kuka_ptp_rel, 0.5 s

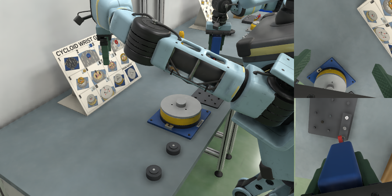R joints 139 72 -112 121 -80 90 113, 399 -355 191, 0 -1 -100, 91 41 0, 42. L joints 132 19 -101 54 -72 99 71, 618 188 302, 0 0 -100, 60 -80 0, 110. Torso joints 454. Base. Camera 12 855 688, 46 -70 -54, -84 -54 0

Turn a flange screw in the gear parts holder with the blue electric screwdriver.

R: PTP_REL {A1 0.20, A2 0.01, A3 0.24, A4 -0.04, A5 0.27, A6 0.36, A7 -0.01}
R: GRIP(31.8)
L: PTP_REL {A1 -0.01, A2 0.06, A3 0.00, A4 0.09, A5 0.00, A6 -0.02, A7 0.03}
